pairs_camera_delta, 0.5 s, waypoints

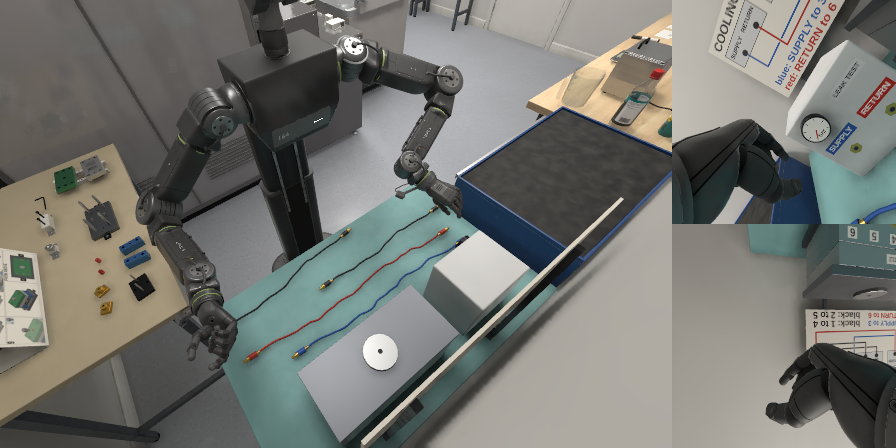R -233 239 544, -4 31 -95, 87 48 12, 15, tips 12 20 105, 12 59 106, 5 37 63, -8 34 55, -17 33 50. L 351 -30 930, 57 61 56, -51 -27 82, 15, tips 12 -20 105, 12 -59 105, 5 -37 63, -8 -34 56, -18 -33 50. Base. Camera 921, -6 -61 -79

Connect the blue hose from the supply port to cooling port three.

R: position x=+57 y=+37 z=+110 rotation rx=+17.8 ry=+32.2 rz=-4.0 grip=-1 thumb thumb_x=+0 thumb_y=+0 thumb_z=+0 index index_x=+0 index_y=+0 index_z=+0 middle middle_x=-1 middle_y=+0 middle_z=+0 ring ring_x=+0 ring_y=+0 ring_z=+0 little little_x=+0 little_y=+0 little_z=+0 | L: position x=+22 y=+39 z=+43 rotation rx=+14.2 ry=+2.6 rz=-5.9 grip=-1 thumb thumb_x=+0 thumb_y=+0 thumb_z=+0 index index_x=+0 index_y=+0 index_z=+0 middle middle_x=-1 middle_y=+0 middle_z=+0 ring ring_x=+0 ring_y=+0 ring_z=+0 little little_x=+0 little_y=+0 little_z=+0 | base forward=+0 left=+0 turn_left=+0.0
